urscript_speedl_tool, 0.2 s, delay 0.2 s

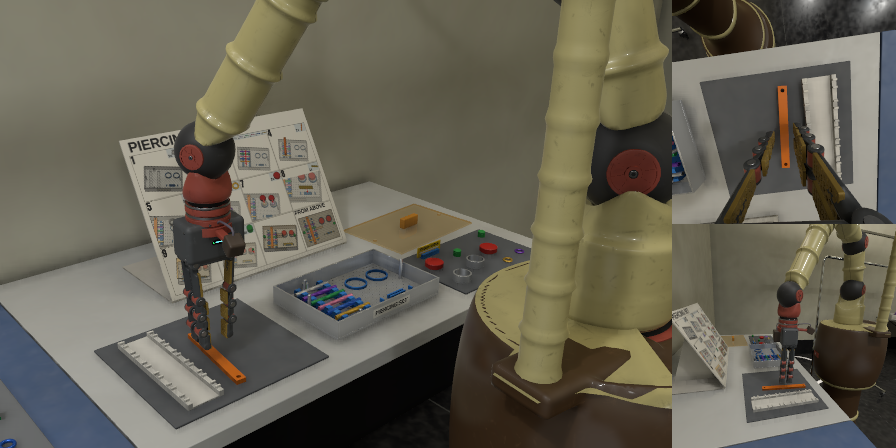R -175 551 942, 0 100 0, -80 0 -60, 30. Base. Camera 605, 1 37 93, 100 -2 0

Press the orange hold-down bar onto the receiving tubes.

speedl(in_tool([0.003, -0.001, 0.014, 0.00, 0.00, 0.00]), a=5)
rq_move(197)
set_base([0.000, 0.000, 0.00])
